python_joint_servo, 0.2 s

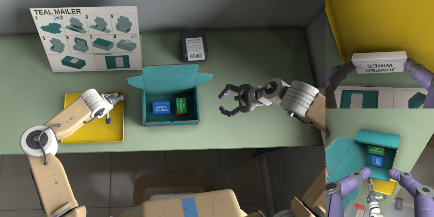R joints 121 42 -106 104 -56 24 -22, 448 -169 1044, 18 47 -86, -98 -1 -21, 25, tips 0 -21 146, 0 21 147. L joints 94 32 -108 85 -61 -20 60, 546 284 852, 43 7 -90, -16 99 0, 74, tips 0 46 146, 0 -45 147. Torso joints 475. Base. Camera 158 55 1930, 30 -1 -96, -4 -100 0
right.servo_j([2.111, 0.740, -1.853, 1.809, -0.976, 0.413, -0.385])
right.gripper.move(0.025)
right.move_thumb(0.000, -0.021, 0.146)
right.move_index(0.000, 0.021, 0.147)
left.servo_j([1.636, 0.552, -1.886, 1.476, -1.059, -0.344, 1.052])
left.gripper.move(0.074)
left.move_thumb(0.000, 0.046, 0.146)
left.move_index(0.000, -0.045, 0.147)
torso.move(0.475)
base.move(0.000, 0.000, 0.000)

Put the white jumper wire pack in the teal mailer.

right.servo_j([2.111, 0.741, -1.853, 1.810, -0.976, 0.412, -0.385])
right.gripper.move(0.026)
right.move_thumb(0.000, -0.022, 0.145)
left.servo_j([1.691, 0.569, -1.855, 1.528, -1.134, -0.323, 1.090])
left.gripper.move(0.059)
left.move_thumb(0.000, 0.031, 0.145)
left.move_index(0.000, -0.023, 0.144)
